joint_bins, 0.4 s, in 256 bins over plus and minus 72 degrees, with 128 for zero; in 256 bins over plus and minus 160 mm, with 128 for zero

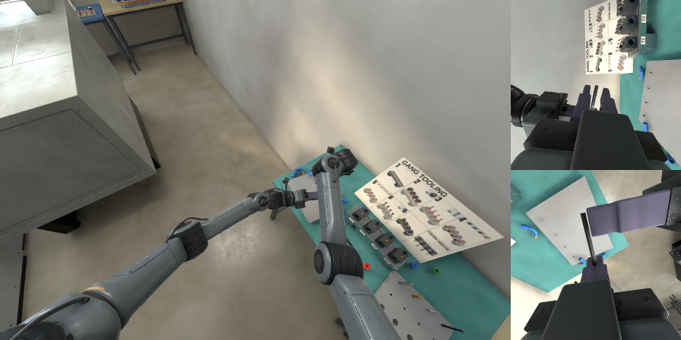R joints 44 -12 0 52 58 -88 108, 646 -170 1093, 11 13 -98, -37 93 8, 5. L joints 35 2 -57 51 -18 23 -78, 571 -181 1091, 38 -92 -8, 12 14 -98, 22. Torso joints 678. Base. Head 15 60. Camera 225 17 1795, 49 13 -86, 26 -97 0

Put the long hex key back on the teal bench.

128 128 128 128 128 128 128 0 129 125 128 124 129 129 128 58 128 128 128 128 128 128
